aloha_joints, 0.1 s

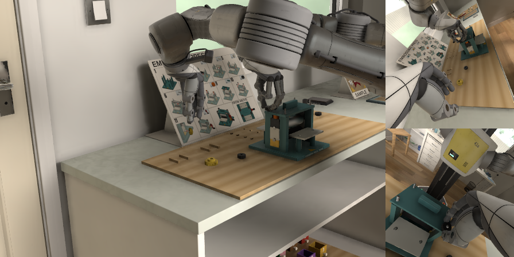R joints 97 16 -67 60 129 -110 -104, 586 74 915, 0 0 -100, -100 5 0, 17, tips 16 33 134, 25 66 135, 6 67 134, -11 44 70. L joints 101 97 -94 108 131 -56 -39, 568 403 957, 0 0 -100, -50 87 0, 29, tips 15 -28 134, 25 -74 135, 7 -74 135, -12 -74 131. Torso joints 556. Base. Camera -283 1229 1281, 69 -67 -29, -70 -71 -3
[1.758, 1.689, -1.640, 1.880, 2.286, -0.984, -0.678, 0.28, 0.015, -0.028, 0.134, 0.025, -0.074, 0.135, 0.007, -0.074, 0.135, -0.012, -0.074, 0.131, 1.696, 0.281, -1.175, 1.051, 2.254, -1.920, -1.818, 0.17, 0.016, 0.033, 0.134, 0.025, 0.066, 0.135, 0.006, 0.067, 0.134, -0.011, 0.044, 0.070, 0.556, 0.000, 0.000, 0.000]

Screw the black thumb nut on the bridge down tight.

[1.760, 1.690, -1.639, 1.882, 2.285, -0.985, -0.676, 0.28, 0.015, -0.029, 0.134, 0.025, -0.074, 0.135, 0.007, -0.075, 0.135, -0.012, -0.074, 0.131, 1.680, 0.383, -1.195, 1.176, 2.303, -1.712, -1.558, 0.00, 0.019, 0.064, 0.122, 0.024, 0.054, 0.130, 0.006, 0.055, 0.129, -0.011, 0.044, 0.067, 0.555, 0.000, 0.000, 0.000]
